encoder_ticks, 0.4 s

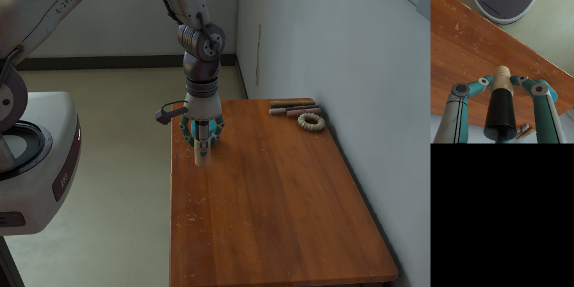R joints -32 47 110 22 -58, 361 190 104, 0 0 -100, 0 100 0, 27, tips 0 -22 123, 17 10 123, -16 9 123. Torso joints 655. Camera 329 -499 627, 7 80 -60, 100 -7 1
1683,2586,3304,2301,1389,27,0,-22,123,17,10,123,-16,9,123,655

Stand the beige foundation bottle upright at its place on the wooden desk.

1777,2574,3252,2366,1295,12,0,-5,115,-5,-1,110,5,-2,110,655
